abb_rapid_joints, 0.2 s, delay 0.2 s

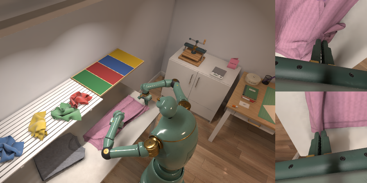R joints 103 52 -94 105 134 -113 -1, 481 -256 840, -20 -1 -98, 98 3 -20, 4. L joints 84 43 -64 118 119 -131 47, 502 187 874, 17 1 -99, -91 -37 -16, 4. Torso joints 200. Base. Camera -153 901 2302, 39 -60 -70, -79 -61 8
T_ROB_R: MoveAbsJ [103.4,51.6,-94.0,105.3,133.7,-112.9,-1.2], vmax, fine, tool0;
T_ROB_R: g_MoveTo 3.5;
T_ROB_L: MoveAbsJ [83.6,43.0,-63.9,118.3,119.1,-131.0,47.4], vmax, fine, tool0;
T_ROB_L: g_MoveTo 3.9;
Set_torso [200.2];
Set_base [0.0,0.0,0.0];

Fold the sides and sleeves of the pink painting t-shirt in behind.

T_ROB_R: MoveAbsJ [102.7,56.0,-93.3,114.1,128.8,-109.8,1.6], vmax, fine, tool0;
T_ROB_R: g_MoveTo 1.8;
T_ROB_L: MoveAbsJ [83.8,45.3,-65.4,125.6,124.7,-132.2,44.0], vmax, fine, tool0;
T_ROB_L: g_MoveTo 1.3;
Set_base [-0.1,0.0,0.0];
